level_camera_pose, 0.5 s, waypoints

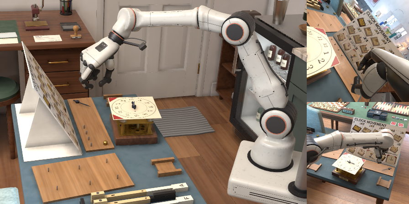R -170 800 1692, -12 99 10, -76 -3 -65, 12, tips 24 43 155, 25 91 157, 9 61 105, -14 57 94, -30 55 85. Base. Camera 913, 3 45 89, 100 -7 0
R457700673488599510424497435012t500500500i500500500m500500500r500500500l500500500 B500500500

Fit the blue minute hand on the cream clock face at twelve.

R439711688483598508433495426011r500501499l501500500
